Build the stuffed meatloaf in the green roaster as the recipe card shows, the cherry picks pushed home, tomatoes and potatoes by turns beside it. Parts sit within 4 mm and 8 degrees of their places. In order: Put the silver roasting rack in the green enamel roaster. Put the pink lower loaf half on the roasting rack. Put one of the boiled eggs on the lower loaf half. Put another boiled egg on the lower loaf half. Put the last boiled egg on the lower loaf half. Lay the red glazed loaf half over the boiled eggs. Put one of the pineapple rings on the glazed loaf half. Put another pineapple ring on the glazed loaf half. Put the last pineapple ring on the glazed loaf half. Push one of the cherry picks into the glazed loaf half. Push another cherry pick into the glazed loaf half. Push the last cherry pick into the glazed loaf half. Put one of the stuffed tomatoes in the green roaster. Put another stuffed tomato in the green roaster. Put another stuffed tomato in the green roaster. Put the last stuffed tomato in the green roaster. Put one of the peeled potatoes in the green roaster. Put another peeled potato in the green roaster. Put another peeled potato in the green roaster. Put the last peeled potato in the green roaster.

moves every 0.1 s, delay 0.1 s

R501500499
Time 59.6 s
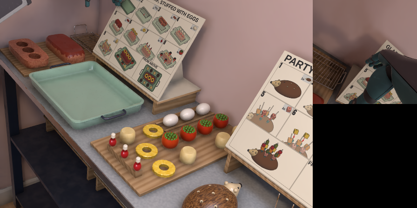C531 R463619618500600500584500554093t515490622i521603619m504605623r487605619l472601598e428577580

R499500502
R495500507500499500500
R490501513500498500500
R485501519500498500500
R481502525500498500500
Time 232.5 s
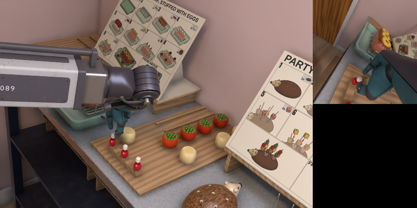C531 R490661475500600500450500587011t515527622i515568623m506537587r491531579l482532570e484608445

R500508499
R501506500
R501504500
R500503500
hold
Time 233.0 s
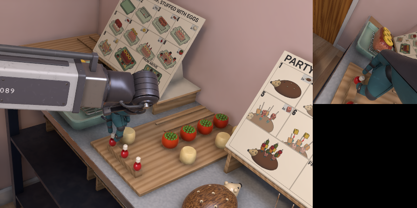C531 R490664475500600500450500587011t515527622i515568623m506537587r491531579l482532570e484610445

hold
hold
R502500500500500501500t500504500i500498500
Rt500502500i500499500
R502501499t501508498i501493499m500499498r500500498l501500499
Rt500502500i500498500m500500499r500500499l501500500
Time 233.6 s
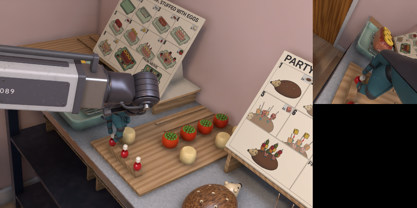C531 R490664475500600500450500587008t515529622i515567623m506537587r491531579l482532570e484611445

R501500500t500502499i500497499
Rt500507498i501492499m500499498r500499497l501499498
Rt500501501i500501500m500500501r500501500l500500501
Rt500501501i500503500r500501500
Rt500501500i500501500m500500501
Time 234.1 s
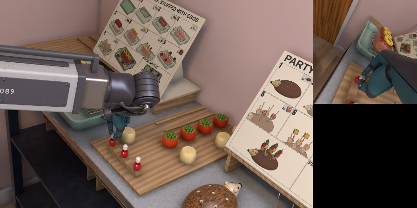C531 R490665475500600500450500587000t515535621i516561622m507536585r491531577l482532569e484611445

Rt501512496i501489497m500499496r500499496l501500498
Rt500500501i499505501m499500500r500499500l500500501
Rt500498501i499507501m500501501
Rt500504498i500498499m500500501r500500499l501500500
Rt501514494i502486497m501498496r500499496l502499496
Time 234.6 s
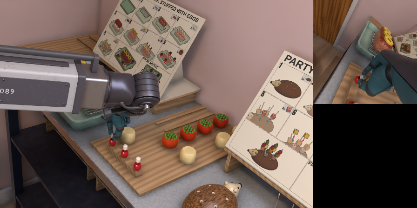C531 R490664475500600500450500587000t515536622i515566623m506536586r491531578l482532570e484611445

Rt502516493i503484496m500498496
Rt502514495i502487497m500498496r500499496l502499496
Rm500498496r500499496l502500496
Rm500498496r500499496l501500496
Rt502514494i502485496m500499496r500499496l501499496
